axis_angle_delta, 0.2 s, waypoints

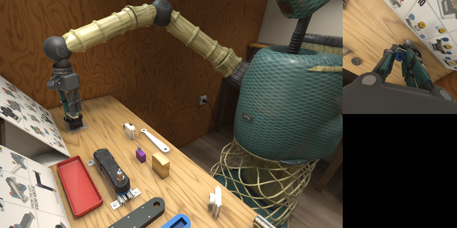R 911 -264 123, 0 -1 -100, 66 -76 1, 22. Base. Camera 814 501 485, -37 -79 -49, -92 40 4

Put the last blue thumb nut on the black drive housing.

position: 0.0 0.1 -0.4; gripper: 0.0
base: 0.0 0.0 0.0
